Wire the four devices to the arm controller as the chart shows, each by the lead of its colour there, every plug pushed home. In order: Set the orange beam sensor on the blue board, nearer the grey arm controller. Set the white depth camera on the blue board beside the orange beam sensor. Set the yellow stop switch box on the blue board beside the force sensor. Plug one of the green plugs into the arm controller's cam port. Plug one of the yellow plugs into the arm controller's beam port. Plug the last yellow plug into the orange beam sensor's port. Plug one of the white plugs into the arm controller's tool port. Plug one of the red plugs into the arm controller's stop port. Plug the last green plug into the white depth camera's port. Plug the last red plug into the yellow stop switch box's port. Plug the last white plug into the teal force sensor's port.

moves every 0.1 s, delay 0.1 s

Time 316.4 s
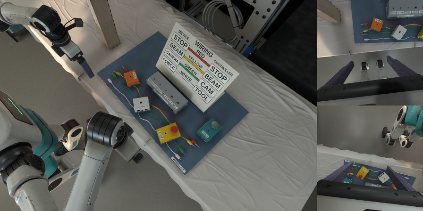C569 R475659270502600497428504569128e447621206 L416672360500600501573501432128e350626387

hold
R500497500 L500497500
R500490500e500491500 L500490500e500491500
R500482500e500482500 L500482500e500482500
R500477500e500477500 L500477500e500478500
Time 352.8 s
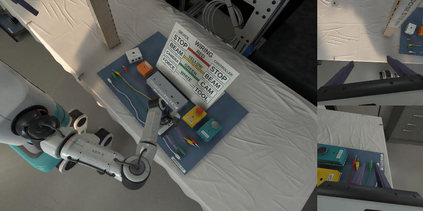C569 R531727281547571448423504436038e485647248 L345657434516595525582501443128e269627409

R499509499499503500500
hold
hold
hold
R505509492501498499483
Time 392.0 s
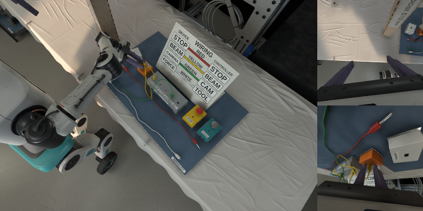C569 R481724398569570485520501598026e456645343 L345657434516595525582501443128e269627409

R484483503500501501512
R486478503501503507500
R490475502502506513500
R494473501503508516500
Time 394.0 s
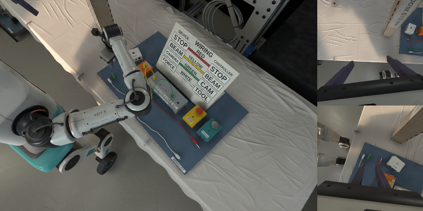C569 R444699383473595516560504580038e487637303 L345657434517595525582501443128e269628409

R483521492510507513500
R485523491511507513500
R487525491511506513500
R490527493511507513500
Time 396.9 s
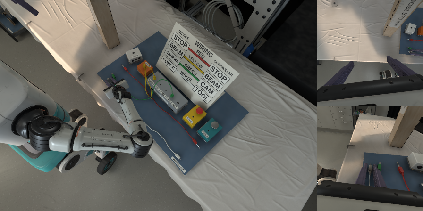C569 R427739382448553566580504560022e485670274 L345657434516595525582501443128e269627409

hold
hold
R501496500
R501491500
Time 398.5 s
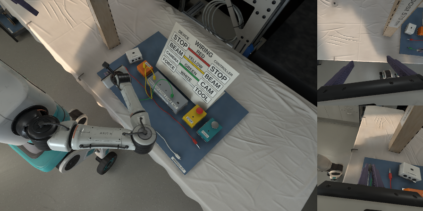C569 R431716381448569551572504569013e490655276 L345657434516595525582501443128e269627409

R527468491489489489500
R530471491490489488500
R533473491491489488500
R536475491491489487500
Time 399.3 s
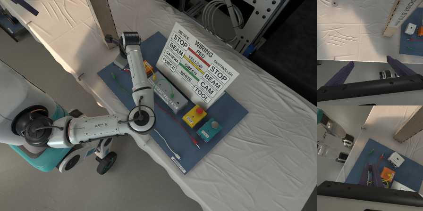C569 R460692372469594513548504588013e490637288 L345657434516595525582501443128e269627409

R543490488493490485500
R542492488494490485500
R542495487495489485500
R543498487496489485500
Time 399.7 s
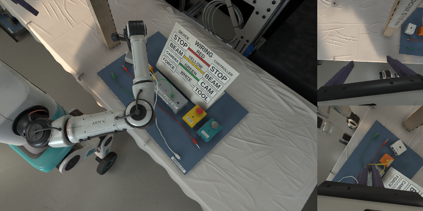C569 R479687367489599500534504594013e489631290 L345657434517595525582501443128e269628409

R544501488497489484500
R543505489497490484500
R541512490497490484500
R538519491498489484500
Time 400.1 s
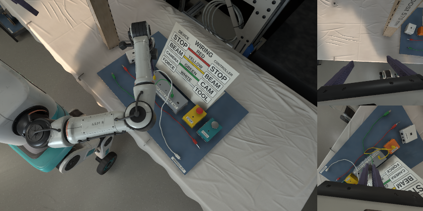C569 R498687361512599495519503598013e490630288 L345657434517595525582501443128e269628409

R531529493499489485500e503508487
R522536495500490485500e502509488
R513539497501490485500
R507538498501491486500
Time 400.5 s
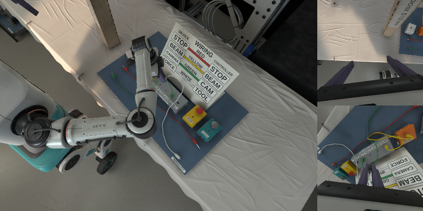C569 R512699358536593496504503600013e491633283 L345657434516595525582501443128e269627409

R503533499501492488500
R500528499501493491500
R499520499501496495500
R500514499
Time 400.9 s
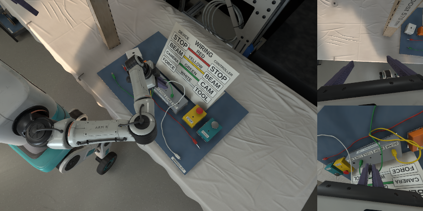C569 R513714357552585503491502600013e491639281 L345657434517595525582501443128e269628409

R500509499
R499505499
R499502499
hold
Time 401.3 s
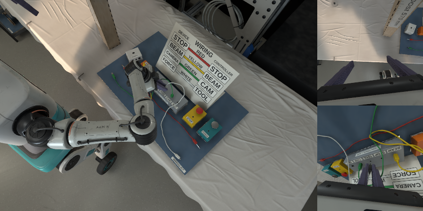C569 R513719357554584504490502600013e491641281 L345657434516595525582501443128e269628409

hold
R501504500
R502508500
R502508500
R500505501
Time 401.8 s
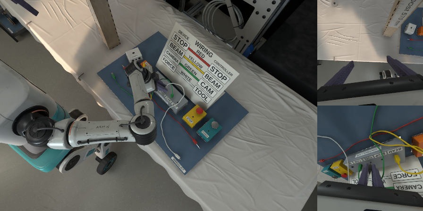C569 R514721356554584504491502600013e491642282 L345657434516595525582501443128e269628409

R499505501
R500507500
R500506500
hold
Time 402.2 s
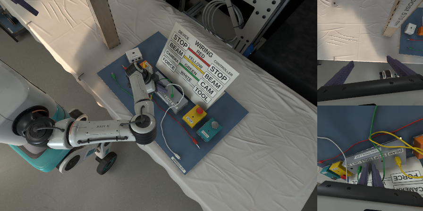C569 R514723357554584504491502600013e491643282 L345657434517595525582501443128e269628409

hold
R500507500
R500510500
R501513500
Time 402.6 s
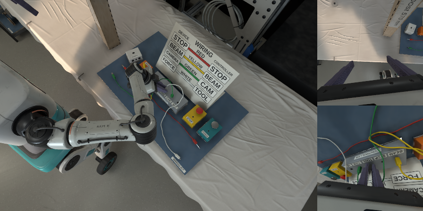C569 R513723357554584504491502600013e491643282 L345657434517595525582501443128e269628409

R501514500
R501513500
R501512500
R501508500
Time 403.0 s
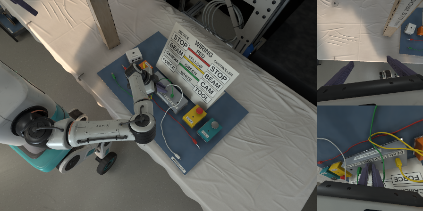C569 R513724357555583504491502600013e491644283 L345657434517595525582501443128e269628409

R501503500
R501502500
hold
hold
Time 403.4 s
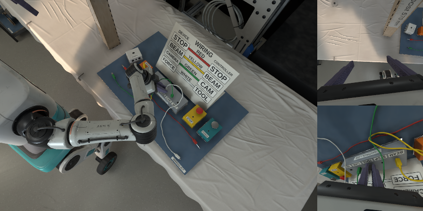C569 R513724357554584504491502600013e491644283 L345657434517595525582501443128e269628409

hold
R501502500500500500514
R501502500500500500513
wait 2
R499500500
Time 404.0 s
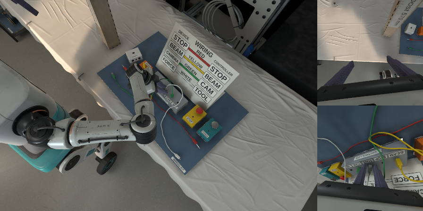C569 R514725357554584504491502600026e491644283 L345657434517595525582501443128e269628409

R496494500
R492486499
R489479499 L500500500
R487477499500501501512
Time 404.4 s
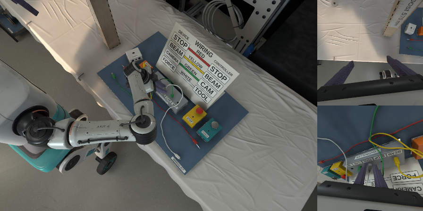C569 R511720356554584504490502600026e491643282 L345657434516595525582501443128e269628409

R489470499499505506500
R492463500499509512500
R492459502499510515500e499480504
R490458504499510515500
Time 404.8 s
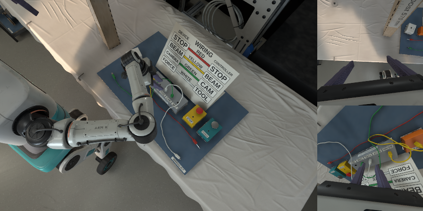C569 R507706356543590499499501600038e491638281 L345657434516595525582501443128e269628409

R485461509500511515500
R479467514500511515500
R474475519501511515500
R470484522502511515500
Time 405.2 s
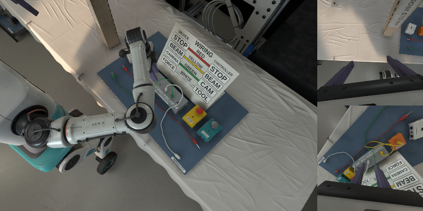C569 R499690361521598494515503599038e490631287 L345657434516595525582501443128e269627409

R468490524503511515500
R467493526503510515500
R467496527504510514500
R467499527505511514500
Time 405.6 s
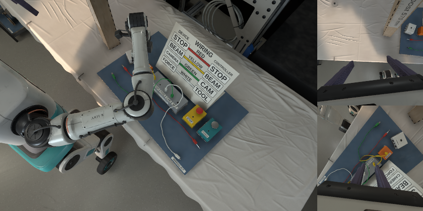C569 R485686372497600497530504595038e488630297 L345657434516595525582501443128e269627409

R467502526506511514500e497505511
R468505525506511514500e498507507
R469509526507510514500e500512506
R471514527507510514500e500516503
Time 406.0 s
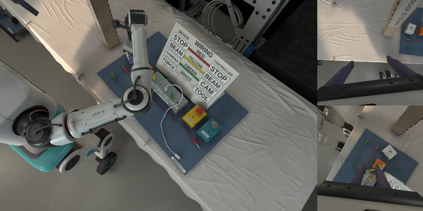C569 R471687384477597507545504589038e487632303 L345657434517595525582501443128e269628409

R472521525508511513500
R475527522508511513500
R480533516509511513500
R486541511510511512500
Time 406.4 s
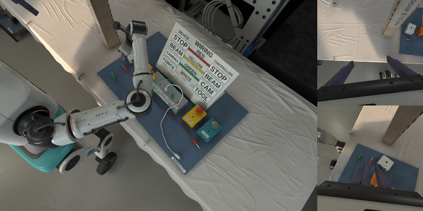C569 R459697394460589523558505581038e487640303 L345657435517595525582501443128e270628409

R492543508511511512500
R496543505511510511500
R499541503510510510500
R499538503510510510500
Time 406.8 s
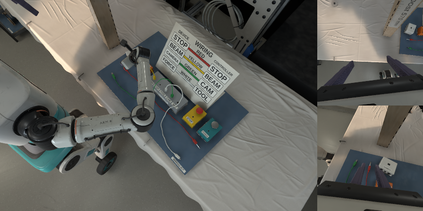C569 R455716397451576543570504572038e488654294 L345657434517595525582501443128e270628409

R500533501510509508500
R501527499508507506500
R501517499504504503500
R499509499501501501500
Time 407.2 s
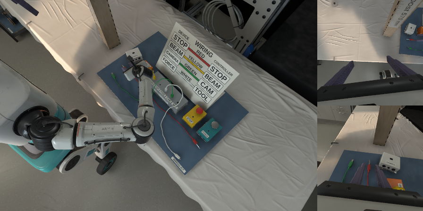C569 R455729398449564558577504563038e487666286 L345657434517595525582501443128e270628409

R499503500
hold
hold
hold
R494509506501500500484 Le498496499
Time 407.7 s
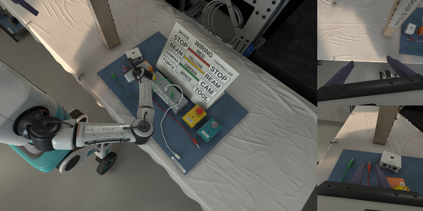C569 R455730398449564558577504563038e486667285 L345657434516595525582501443128e270628409

R489518511501501500500
R491518509
R495515506
R498512503
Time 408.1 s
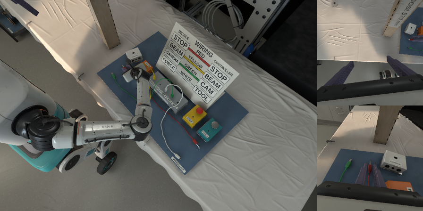C569 R452737401450563559578504563022e484670289 L345657434516595525582501443128e269627409

R499510500
R500505500
R500504499
hold
hold
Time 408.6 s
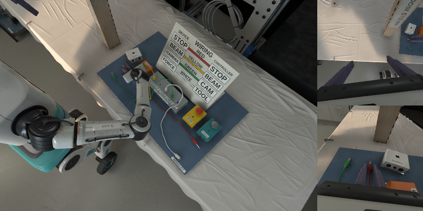C569 R451739402450563559578504562022e483672290 L345657434517595525582501443128e269627409

R500504499499500500478
hold
hold
hold
R500503499
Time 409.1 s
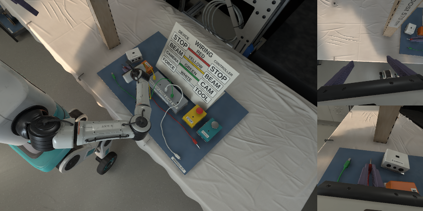C569 R451739402449563559578504562013e483672290 L345657434517595525582501443128e269627409

R500498498
R500492497
R501484498
R501482499
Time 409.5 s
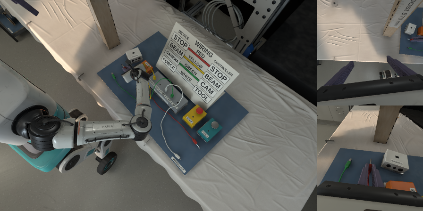C569 R451737401450563559578504562013e484671290 L345657434516595525582501443128e269627409

R500489499
R499496500500499500500
hold
hold
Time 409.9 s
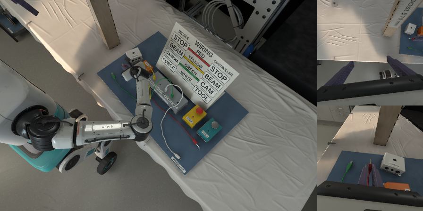C569 R451733401449563559578504563013e485669289 L345657434516595525582501443128e269627409

R500486500496496497500
R500471499492491493500
R499464499490489490500
R499463499490488490500
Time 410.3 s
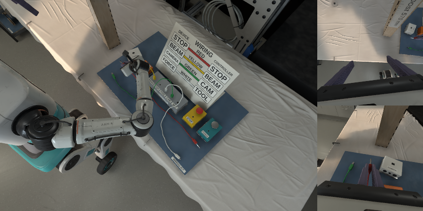C569 R451725401449571549572504569013e486664292 L345657434516595525582501443128e269627409

R501461499490488489500
R503460499491488489500
R504461498491488489500e495467525
R505462497492488488500
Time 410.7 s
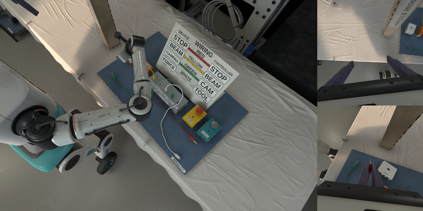C569 R452708400455584529559504580013e486651303 L345657434516595525582501443128e269627409

R508463494492488488500
R513465491493488488500
R519468488494489487500
R524472486494489487500
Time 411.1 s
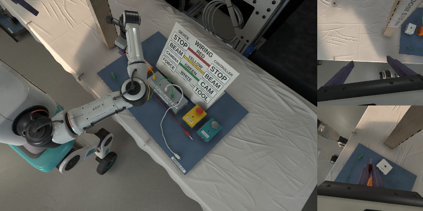C569 R457691397468594512544504589013e483637312 L345657434516595525582501443128e269628409

R527478485494488487500
R529483484495488486500
R530488482496488486500
R531493480497488486500
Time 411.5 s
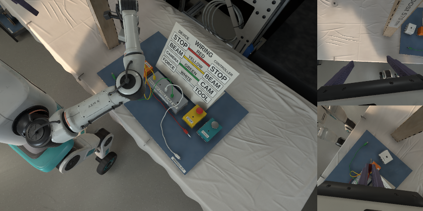C569 R469682390487599501528503596013e481628314 L345657434516595525582501443128e269628409

R533497478497489486500
R534499477498489486500
R533501478498488486500
R532503479499488486500e508495478
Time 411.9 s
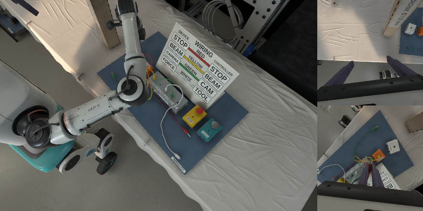C569 R483681380508600497512502599013e483625308 L345657434517595525582501443128e269628409

R531506479500489486500
R530510480500489486500
R529515481500488486500
R526520484501488486500
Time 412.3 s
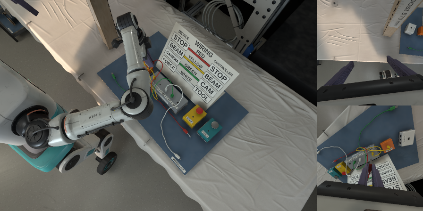C569 R497684371530595500494502600013e487625297 L345657434516595525582501443128e269627409

R521527488503489486500
R515534492503489486500
R509536495503489487500
R505534498504489488500
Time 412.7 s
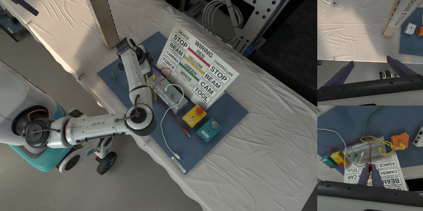C569 R505697366549587510477502597013e490631286 L345657434517595525582501443128e269627409

R502530498504490489500
R500526498504491491500
R499520499503495495500
R499514500
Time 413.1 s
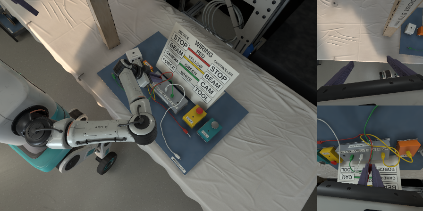C569 R506710365559578522464501593013e491638281 L345657434517595525582501443128e269627409

R499509501
R500506500
R500503500
hold
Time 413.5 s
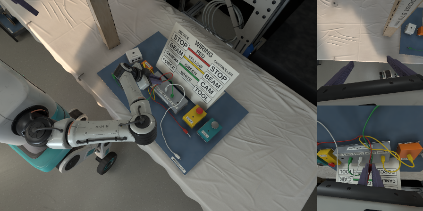C569 R506714366559577522464501593013e491640281 L345657434516595525582501443128e269627409

hold
hold
R501495499500508499500e499495512
R502491498500516499500
R502490498499519500500
